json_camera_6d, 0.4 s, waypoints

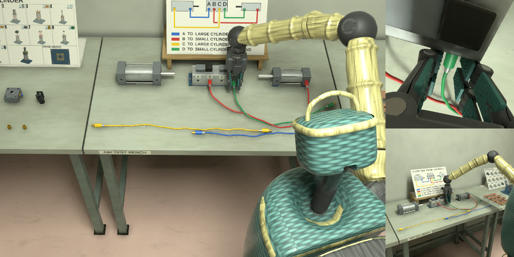R 173 -190 1952, -1 69 73, 100 1 1, 25. Base. Camera 1476, 1 -61 -79
{"arm": {"position": [0.173, -0.190, 1.952], "rotation": [-0.004, -0.727, 0.687, 1.000, 0.007, 0.013], "gripper": 0.025}, "base": [0.000, 0.000, 0.000]}

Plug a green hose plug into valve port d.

{"arm": {"position": [0.173, -0.186, 1.948], "rotation": [-0.003, -0.760, 0.649, 1.000, 0.006, 0.011], "gripper": 0.025}, "base": [0.000, 0.000, 0.000]}
